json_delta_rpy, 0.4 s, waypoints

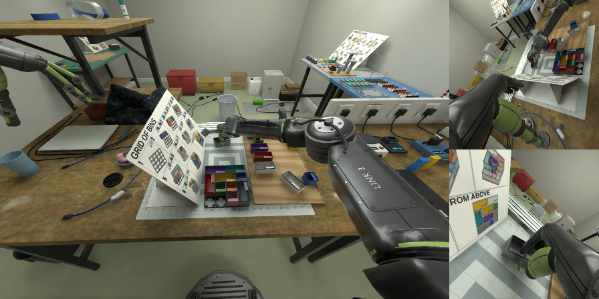R 681 -10 43, 15 3 -99, 97 18 16, 3, tips 15 33 124, 16 60 126, 6 43 74, -10 40 66, -22 39 59. L 397 337 387, 0 0 -100, -69 72 0, 96, tips 15 12 123, 21 -106 124, 4 -106 125, -13 -107 122, -28 -104 102. Base. Camera 107 -1 540, 72 -3 -69, -4 -100 0

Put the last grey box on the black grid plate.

{"right": {"position": {"x": 0.0, "y": 0.0, "z": -2.0}, "rotation": {"roll": -0.2, "pitch": 0.3, "yaw": 0.6}, "grip": 0.04, "thumb": {"thumb_x": 0.0, "thumb_y": 0.1, "thumb_z": 0.0}, "index": {"index_x": -0.2, "index_y": 0.3, "index_z": -0.2}, "middle": {"middle_x": 0.0, "middle_y": 0.0, "middle_z": 0.1}, "ring": {"ring_x": -0.1, "ring_y": 0.0, "ring_z": -0.1}, "little": {"little_x": 0.2, "little_y": 0.0, "little_z": 0.1}}, "left": {"position": {"x": -0.1, "y": -0.1, "z": 0.0}, "rotation": {"roll": -0.4, "pitch": -0.4, "yaw": 0.1}}, "base": {"forward": -0.3, "left": 0.2, "turn_left": 0.0}}
